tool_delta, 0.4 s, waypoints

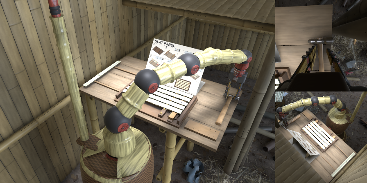R 588 882 1104, -2 100 -1, 84 1 -54, 42. Base. Camera 1713, -1 61 80, 100 2 0

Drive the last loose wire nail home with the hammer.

R500500527500500500500 B500500500
